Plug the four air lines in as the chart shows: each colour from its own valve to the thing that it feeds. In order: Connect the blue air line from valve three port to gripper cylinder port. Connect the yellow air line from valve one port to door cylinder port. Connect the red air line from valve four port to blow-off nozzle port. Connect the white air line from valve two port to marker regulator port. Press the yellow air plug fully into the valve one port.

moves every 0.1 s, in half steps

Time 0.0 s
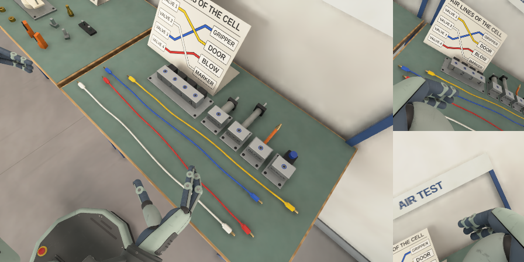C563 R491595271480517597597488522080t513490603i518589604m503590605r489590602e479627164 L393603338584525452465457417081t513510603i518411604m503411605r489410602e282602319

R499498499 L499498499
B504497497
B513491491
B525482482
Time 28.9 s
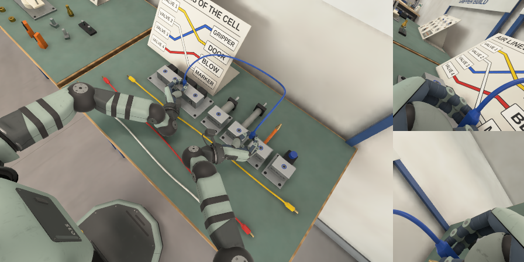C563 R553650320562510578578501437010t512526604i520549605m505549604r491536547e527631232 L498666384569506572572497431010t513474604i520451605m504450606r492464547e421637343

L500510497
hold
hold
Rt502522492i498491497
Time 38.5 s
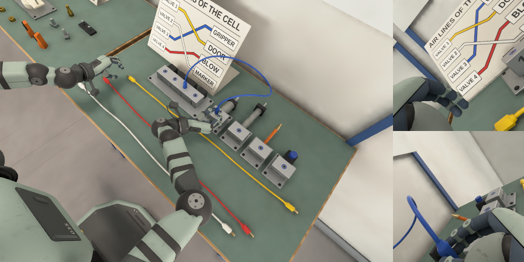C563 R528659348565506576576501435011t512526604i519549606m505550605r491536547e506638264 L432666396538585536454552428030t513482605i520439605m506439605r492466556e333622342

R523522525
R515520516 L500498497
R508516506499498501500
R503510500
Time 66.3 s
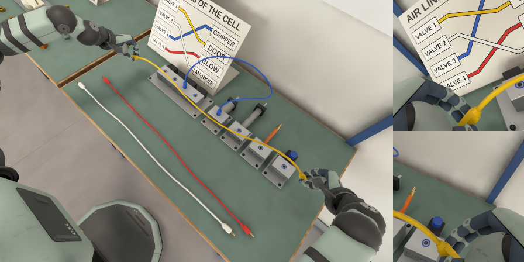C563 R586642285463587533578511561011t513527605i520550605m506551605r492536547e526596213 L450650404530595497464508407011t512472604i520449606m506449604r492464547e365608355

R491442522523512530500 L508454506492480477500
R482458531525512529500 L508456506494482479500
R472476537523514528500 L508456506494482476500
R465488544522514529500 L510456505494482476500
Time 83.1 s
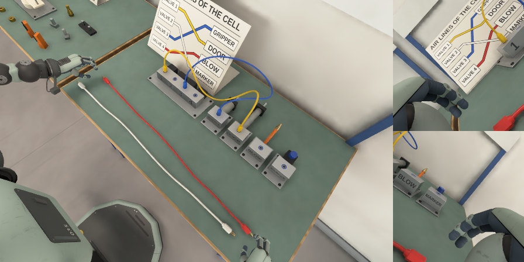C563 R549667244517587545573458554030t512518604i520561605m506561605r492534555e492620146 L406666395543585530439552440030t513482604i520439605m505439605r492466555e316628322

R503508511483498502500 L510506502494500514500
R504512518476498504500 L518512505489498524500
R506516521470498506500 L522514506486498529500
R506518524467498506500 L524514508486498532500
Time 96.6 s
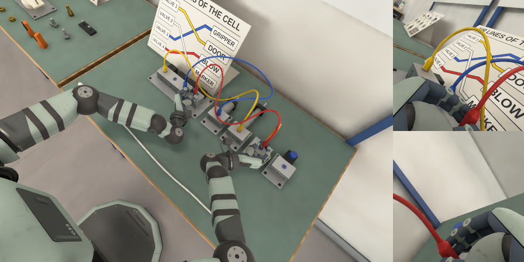C563 R568664318564511576576501435010t511526604i519549605m504550605r492536547e526629235 L508666374575512565565503424011t513473604i519449605m506450605r492464547e424637340

hold
hold
hold
hold
R496498498499500501500
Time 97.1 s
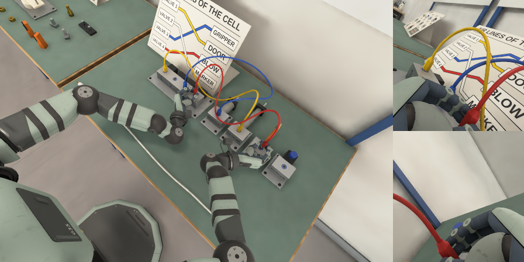C563 R568664318564511576576501435010t511526604i519549605m504550605r492536547e526629235 L508666374575512565565503424011t513473604i519449605m506450605r492464547e424637340

R494498497
R496500496499500501500
R496502498
R497506500
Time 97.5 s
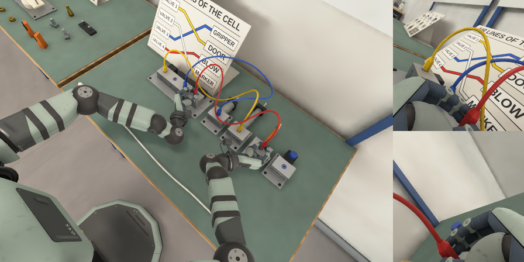C563 R568665318564512576576501435010t511526604i519549605m504550605r492536547e527630234 L508666374575512565565503424011t513473604i519449605m506450605r492464547e424637340

R497508500
R497506500
R497504500
hold
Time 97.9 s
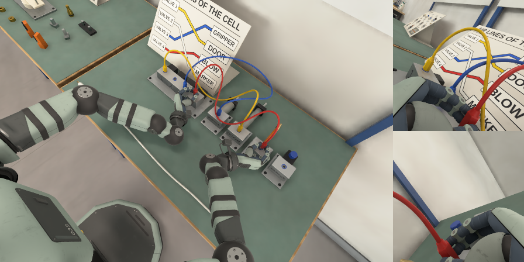C563 R568665318564512576576501435010t511526604i520549605m504550605r492536547e527630234 L508666374575512565565503424011t513473604i519449605m506450605r492464547e424637340

hold
R499506501
R499508501
R497508500
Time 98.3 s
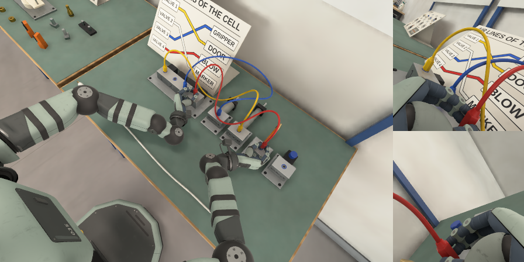C563 R568665318564512576576501435011t512526604i520549605m505550605r492536547e526630235 L508666374575512565565503424011t513473604i519449605m506450605r492464547e424637340

hold
hold
hold
R497498500
R497490500
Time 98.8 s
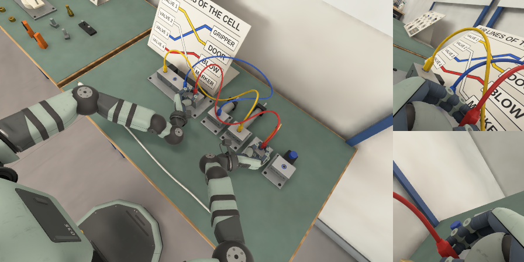C563 R568665318564512576576501435011t511526604i520549605m505550605r492536547e526630234 L508666374575512565565503424011t513473604i519449605m506450605r492464547e424637340

R500490500
hold
Rt502521492i499491497m500490495
hold
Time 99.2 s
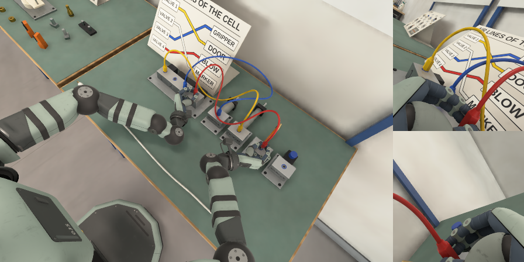C563 R568664318564512576576501435010t511526604i520549605m504550605r492536547e527629234 L508666374575512565565503424011t513473604i519449605m506450605r492464547e424637340

hold
hold
hold
Lt499482493i499509496
hold
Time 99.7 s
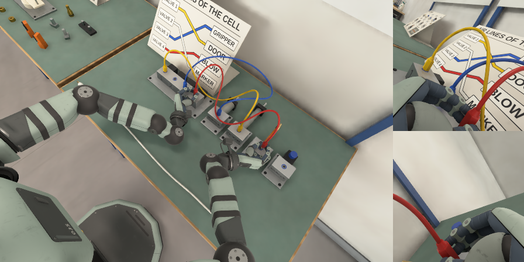C563 R568664318564512576576501435010t511526604i520549605m505550605r492536547e527629234 L508666374575512565565503424011t513473604i520449605m506450605r492464547e424637340

hold
hold
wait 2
R500498500t503521492i498490497
R503498500
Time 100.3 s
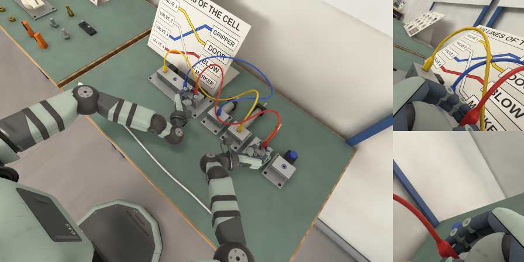C563 R568664318564512576576501435010t511526604i520549605m505550605r492536547e527629234 L508666374575512565565503424011t513473604i520449605m506450605r492464547e423637340

R501500499
R499502499
R497506500
R497508500
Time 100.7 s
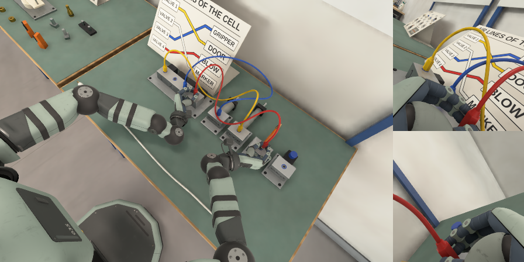C563 R569665318564512576576501435010t512526604i520549606m505550605r492536547e527629234 L508666374575512565565503424011t513473604i520449605m506450605r492464547e423637340

R497506500
hold
hold
hold
hold
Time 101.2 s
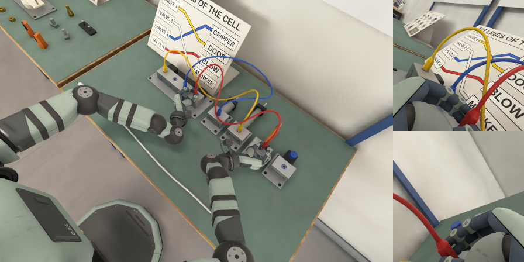C563 R569665318564512576576501435011t512526604i520549606m505550605r492536547e526629234 L508666374575512565565503424011t513473604i520449605m506450605r492464547e424637340

R497496500
R497490500
R494490503
R490494504
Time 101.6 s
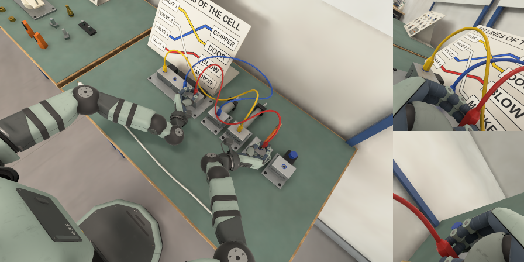C563 R569664318564512576576501435010t512526604i520549606m505550605r492536547e527629234 L508666374575512565565503424011t513473604i520449605m506450605r492464547e424637340

R491500503 Li499508498m499510495
R494502500
R497506500
R497508500i498489495m500491496
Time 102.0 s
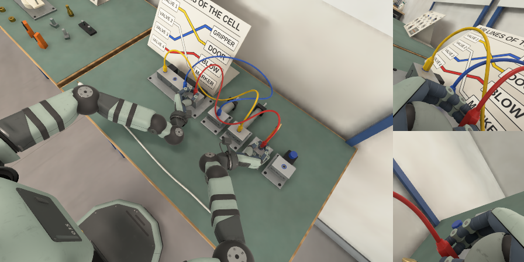C563 R568665319564512576576501435010t512526604i520549606m505550605r492536547e526630235 L508666374575512565565503424011t513473604i520449605m506450605r492464547e423637340

hold
hold
hold
hold
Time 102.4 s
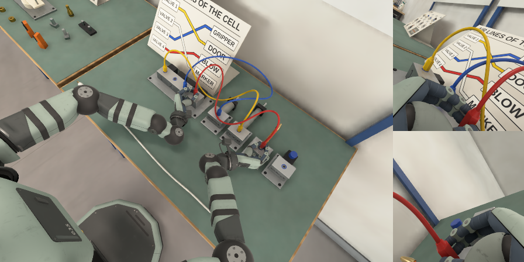C563 R568666318564512576576501435010t512526604i520549605m505550605r492536547e526630235 L508666374575512565565503424011t513473604i520449605m506450605r492464547e424637340

hold
R500502500 L499502499
R500506500 L497504497
R500512500 L497506497
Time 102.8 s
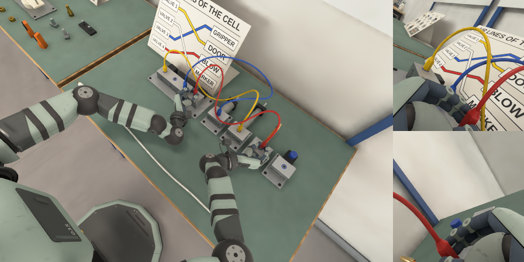C563 R568666318564512576576501435010t512526604i520549605m505550605r492536547e526630235 L508666374575512565566503425011t513473604i520449605m506450605r492464547e424638340

R497516500 L499510499
R496514501
R499508501
hold
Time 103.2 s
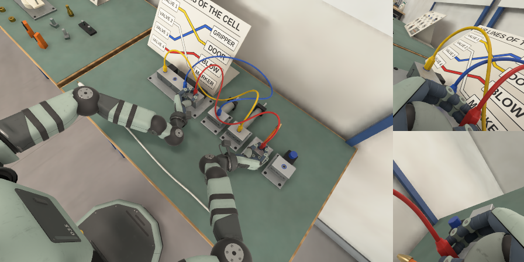C563 R568668318564512576576501435010t513526604i520549605m506550605r492536547e526631236 L508666374575511566566503425010t513472604i520449605m506450605r492464547e424638340

hold
R497508503t502526489i497487495m499489495 L501508499t500478491i498511495m499511494
R497510503t504535481i496482492m499484492 L501512499t503469484i497516493m498516491
R497514503t504536480 L500514497t503467483i497517493
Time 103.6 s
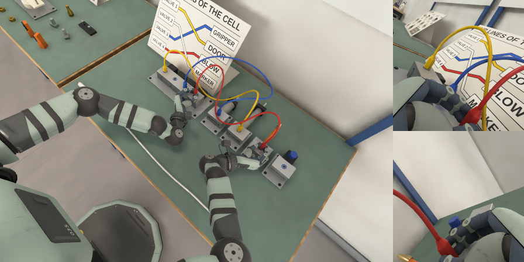C563 R568668318565511576576501435009t514528604i521549605m503550605r492536547e526631236 L508667374575511566566503425009t514471604i521449605m509451604r492464547e424638340

R496516504t504536480i495480491m500481491 L500514497t503467482i496518493m497518490
R496516504i494479490m502480489 L501514499i496517493m495519489
R496518504 L503518497
R496518504t501535480i493478489m500481490 L503520497t501469483i496519492m499519490
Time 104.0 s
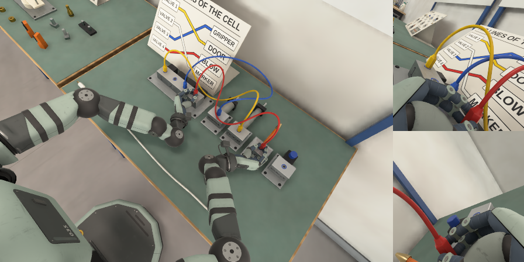C563 R568669318565511575576501435009t516528604i522550606m505550605r492536547e525631237 L508668373574510566566503425007t515470603i523449605m506450605r492464547e425639339

R496520507 L503520497i494517493
R496522507m499483491 L503522497
R494524508 L504520496i496520491m500518489
Rt499534480i496478489 Lt503469482
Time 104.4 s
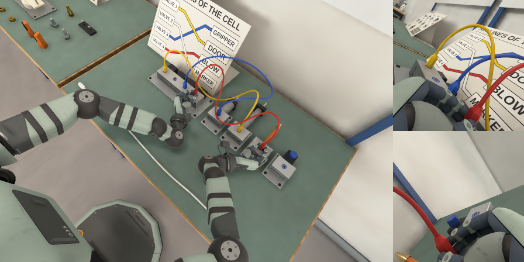C563 R568669318565510575575501434009t517529604i520550606m506550605r492536547e525632238 L508669373574510566566503425006t515468603i515449605m505449606r492464547e425639338

Rt502534481i497479491m498481490
L506518497
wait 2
R494520505
R493522504
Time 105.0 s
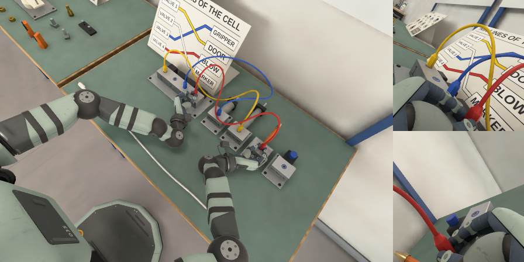C563 R567670318565511575575500434009t518529604i517551606m507551605r492536547e525632238 L508669373574510566566503425005t515468603i515450605m506449606r492464547e426639338

R491524503
R491526503
R493526504
R494528505
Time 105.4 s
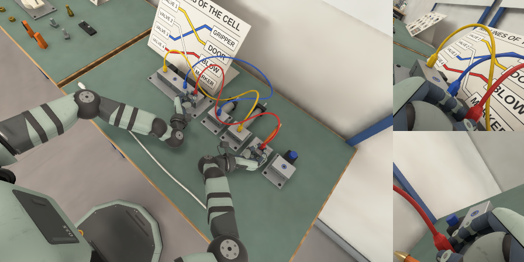C563 R567670318565510575575500434009t519529604i517551606m507550605r492536547e525632238 L508669373574510566566503425005t515468603i515450605m506449606r492464547e426639338

R494530505
R493532504
hold
hold
R494524503
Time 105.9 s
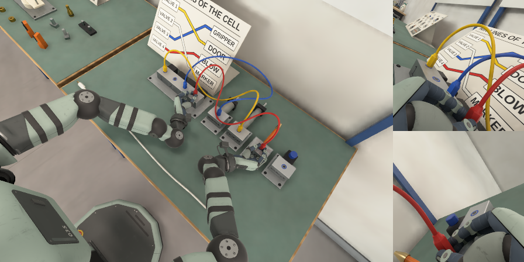C563 R567670318566510575575500434009t520529604i517551606m507550605r492536547e525632238 L508669373574510566566503425005t515468603i515450605m506449606r492464547e426639338

R496516501
R497508500
R500502500t499526488i499482493m497485493
R499502501t500510497i500494498m499495498
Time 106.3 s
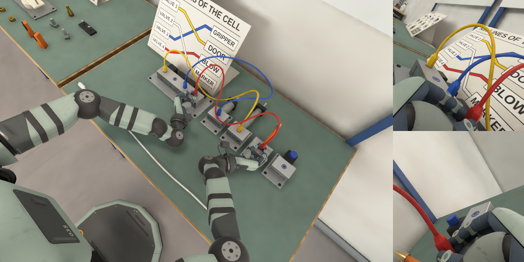C563 R567670318565512575576500435009t518529604i517551606m506550605r492536547e525631237 L508669373574510566566503425005t516468603i515450605m506449606r492464547e425639338

R497504500t501500500i501501500m501500500
Ri501501500m502501500
Rt501500499i500501500
Rm501500499
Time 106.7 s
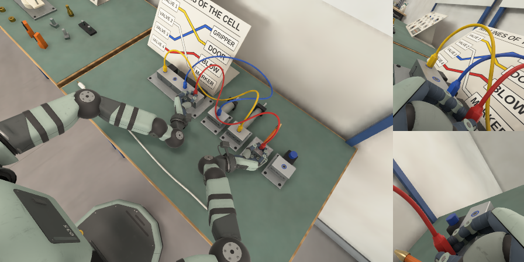C563 R567670318564512576576501435013t519527604i518554607m507553606r492536547e525631236 L508669373574510566566503425005t516468603i515450605m506449606r492464547e425639338

Rt501498499i499502499m501502499
Rt498493500i500507499m500506499r500499502
Rt496494501i501506499m499506500r500498505
Rt495496501i501504500r500498506
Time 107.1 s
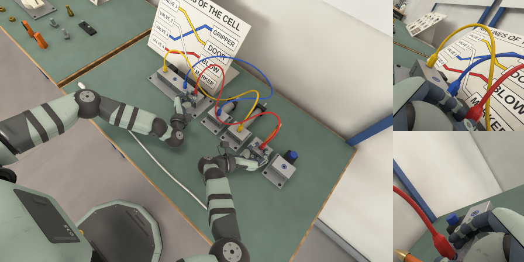C563 R567670318564512576576501435024t517521604i518559605m507558605r492534550e525631236 L508669373574510566566503425005t516468603i515450605m506449606r492464547e425639338

Rt496499501i501501500m499502501r500499505
Rt497500500i501499500m498501501r500500504
Rt498500500i501499500
Rm498501500
Ri501500500
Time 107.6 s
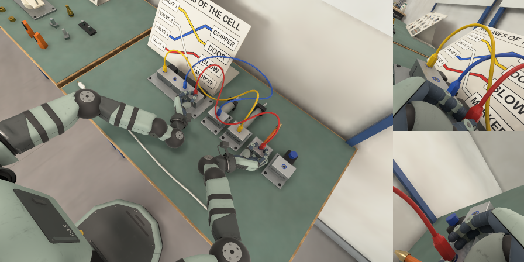C563 R567669318564512576576501435025t513521604i519558605m505558605r492534555e526631236 L508669373574510566566503425005t516468603i515450605m506449606r492464547e425639338

hold
R501500501497500503500
R504494502496500504500
R504488502494498505500
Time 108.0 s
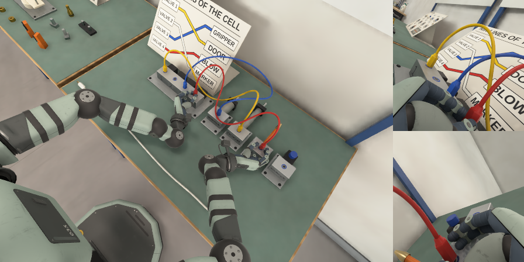C563 R567669318564515575576501435025t513521604i520558605m504559605r492534555e526632236 L508669373574510566566503425005t516468603i515450605m506449606r492464547e425639338

R506482503493498507500
R506482503493498504500m501499500
R504486502494498503500
hold
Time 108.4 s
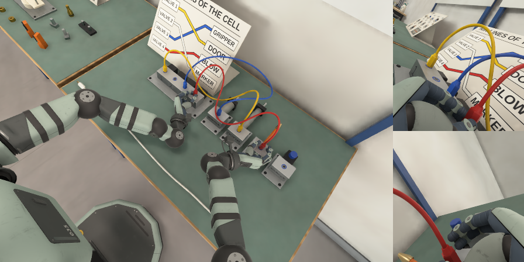C563 R568665318562520576577500436025t513521604i520558605m505558605r492534555e527631233 L508669373574510566566503425005t516468603i515450605m506449606r492464547e425639338

hold
hold
Rt500503500i500496500m500497500
Rt500505500i500494500m500495500
Ri500494500m500495500
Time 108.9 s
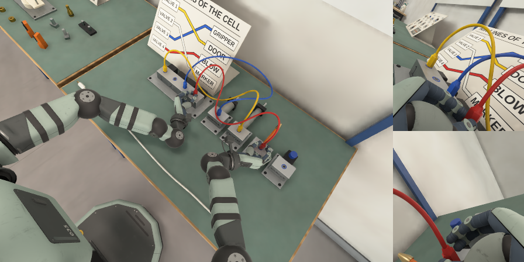C563 R568665318562520576577500436018t513524605i520554606m505555605r492534555e527631233 L508669373574510566566503425005t516468603i515450605m506449606r492464547e425639338

Rt500504500i500494500m500495500
Rt500499500i500494500m500495500
Ri500494500m500495500
Ri500494500m500500499
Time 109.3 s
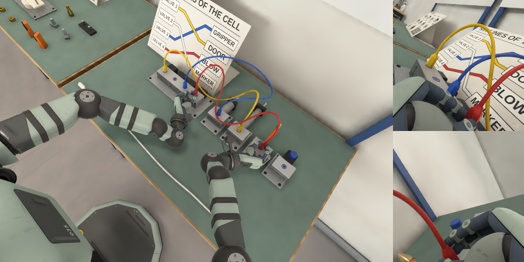C563 R568665318562520576577500436013t513523605i520548606m505550606r492534555e527631233 L508669373574510566566503425005t516468603i515450605m506449606r492464547e425639338

Rt500502500i500494500m500499500
Rt501517495i498493497m499493497r500500499
Rt503529488i496487493m499486494r500500497
Rt503528488
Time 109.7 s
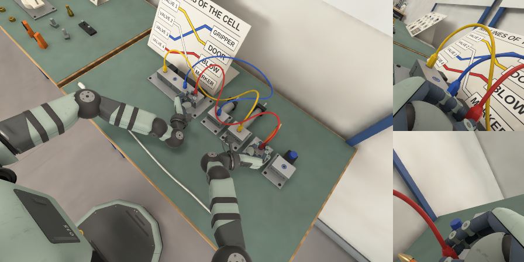C563 R568665318562520576577500436009t512526604i520546606m505549605r492534553e527631233 L508669373574510566566503425005t516468603i515450605m506449606r492464547e425639338

Rt503528488i496486493m499486493r500500498
R499504501i497485493m499485493r500500498
R497510503t504529486i498483492m500484492r500500498
R496516504t506533483i498481491m503483491r500500498
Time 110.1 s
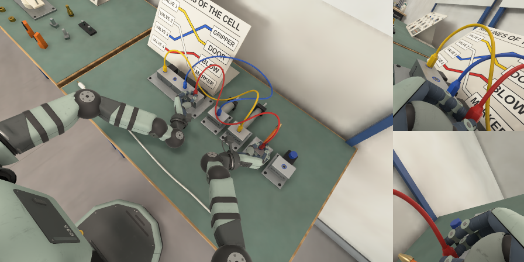C563 R568665318562520576577500436008t513527604i522546605m504549605r492534551e527631233 L508669373574510566566503425005t516468603i515450605m506449606r492464547e425639338

R494518505t505536480i493481490m501481489r500500498
R494518505499500501500m499480489r500500498
R493518504i494480490r500501498
R493516504t504536480
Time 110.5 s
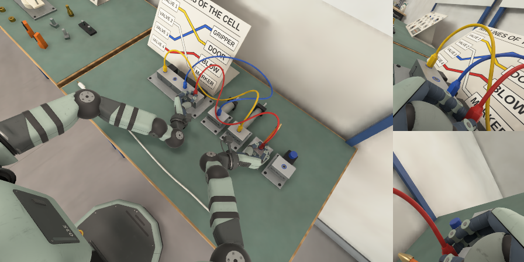C563 R568666318563519575576500436008t514528604i522547606m506550606r492535548e526632234 L508669373574510566566503425005t516468603i515450605m506449606r492464547e426639338

R493516507
hold
R495516510i493478489m497478488r500501499
hold
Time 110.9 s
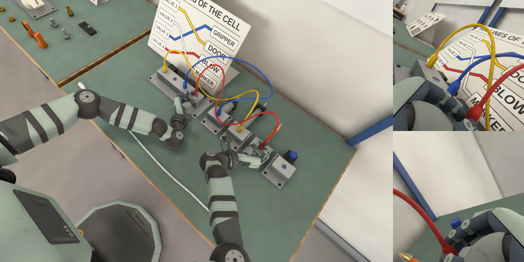C563 R567666319563519575576500435007t513528604i522547606m507550606r492536547e526632234 L508669373574510566566503425005t516468603i515450605m506449606r492464547e426639338

hold
R494518505
R494520505
R494524505
R493528507
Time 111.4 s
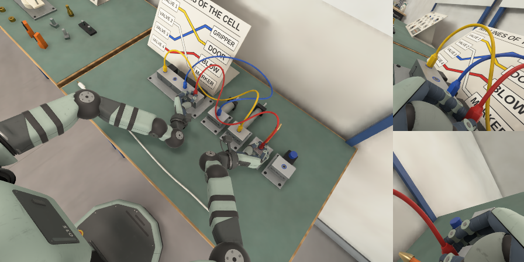C563 R567666319564518575576500435007t514529604i522547606m507551606r492536547e526632235 L508669373574510566566503425005t516468603i515450605m506449606r492464547e426639338

R493530507
R494530508
R493528507
hold
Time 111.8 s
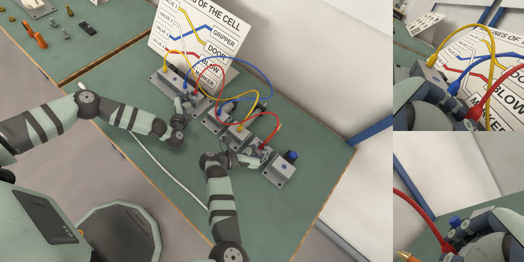C563 R567667319564518575576500435007t515529604i522548606m507551606r492536547e526632235 L508669373574510566566503425005t516467603i515450605m506449606r492464547e426639338

hold
R496520507 L504510499
R498512504 L503502500
R500506503 L501496501
R500500500 L500490503
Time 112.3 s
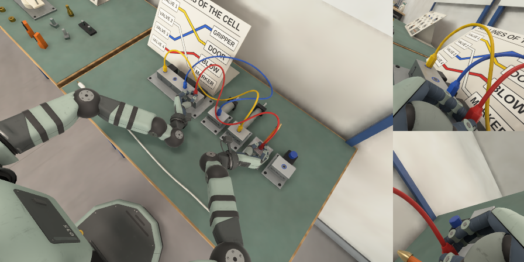C563 R568667319563519575577500436007t514529604i522547606m507551606r492536547e526632234 L508668374575512566566503425005t515468603i514450605m505449606r492464547e425639339

hold
hold
R497502500
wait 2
L499496501
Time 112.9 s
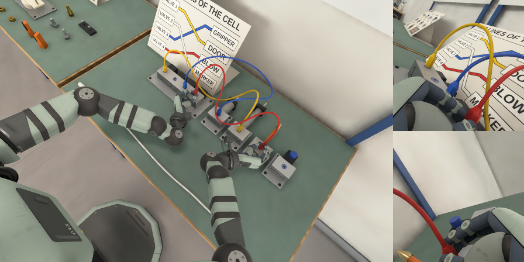C563 R568667319563520575577500436007t513528604i522547606m507550606r492536547e527632233 L508668374575512565565503424005t514468603i514450605m505450606r492464547e424638340

Rt504535481i494480491m497479489 L499498501t503476488i503515494m499514493
Rt503527488i495486494m498485492r500499502 Lt501491497i501505499m500505498
Rt500507498i499501498m499499497r500498505 Lt500501500i499500500m501500500
Rt500491501i500512500m499509499r500498506 Li499499500m501499500
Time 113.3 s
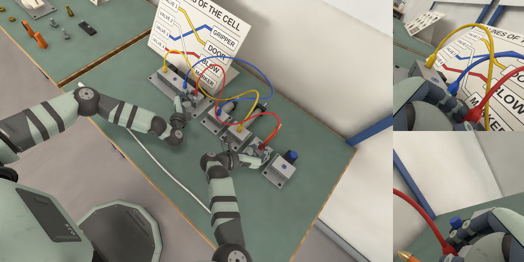C563 R568667319562520575577500436010t513528604i520549606m507552605r492534550e527632233 L508668374575512565565503424009t514470604i515449605m505449606r492464547e424638340

Rt500489501i501513500m498511500r500499506 Li499499500m500499500
Rt499488500i500512499m499509500 Lt500499500m500499500
Rt500495500i500505499m499504500 Lt500502500i499497500m500496500
Rt500499500i499501500 Lt500508500i500492500m500493500r500501503
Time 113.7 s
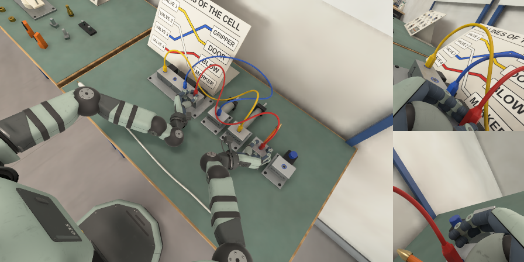C563 R568667319562520575577500436032t513517604i520562605m505562605r492534555e526632233 L508668374575512565565503424013t514472604i514446605m505446606r492464547e424638340

Rt500501500m500499500 Lt499513500i501490500m500492500r500502505
Ri500499500 Li503493500r500502505
Lt499505501i503497500r500501505
Lt500500501i503500500
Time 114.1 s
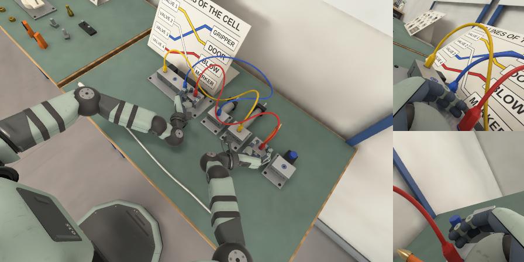C563 R568667319562520575577500436030t513518604i520561605m505561605r492534555e527632233 L508668374575512565565503424032t513483604i517438605m505439606r492466554e424638340

Li503501500
L497498500t500499500m501500500
R497496500
L497496500
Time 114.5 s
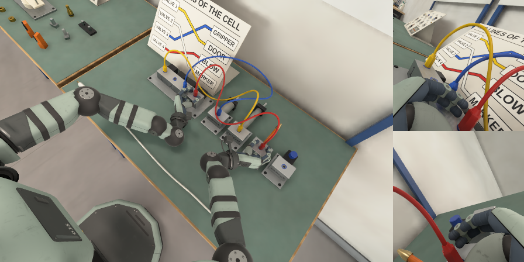C563 R568667319562520575577500436030t513518604i520561605m505561605r492534555e527632233 L508668374575512565565503424030t513482605i520439605m505439606r492466555e424638340

L496496498
R490498490 L489498491
R484496480 L479498484
R478490474497494500500 L469490479500504506500
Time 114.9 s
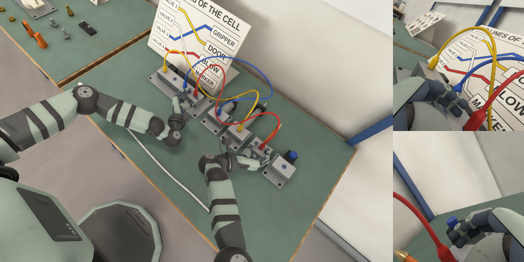C563 R566667316562521576577500437030t513518604i520561605m505561605r492534555e527632231 L506668372575512565565503424030t513482605i520439605m506439606r492466555e423638341

R475482471494488503500 L461478479498510513500
R477470464490482504500 L438468495497514520500
R480462461486476505500 L418462515496516525500
R487458466484474507500 L408460534496518525500
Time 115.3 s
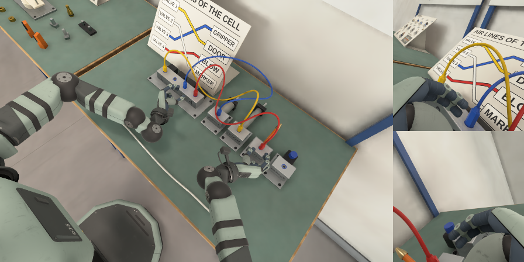C563 R561660309549529582586498449030t513518604i520561605m505561605r492534555e530628219 L492661372579526556555511417030t513482605i520439605m506439606r492466555e407636350

R494458470484474507500 L407464547498518524500
R499458470486474505500e502472438 L405466554498516524500
R501458472487474507500 L406466555498516524500
R499460470486474508500 L408466554495516524500
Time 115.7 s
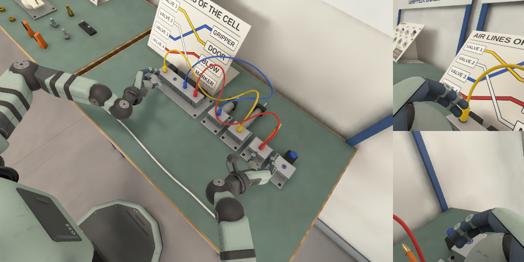C563 R561652303531540586594498467030t513518604i520561605m505561605r492534555e531623204 L472654383579541546542518411030t513482605i520439605m506439606r492466555e379632357

R499460470484474507500 L407464553495516524500e384518488
R499458470484474507500 L405464554498518524500e397494481
R501460472486474505500 L407460553499518523500
R497466467484474504500 L410468544501518524500
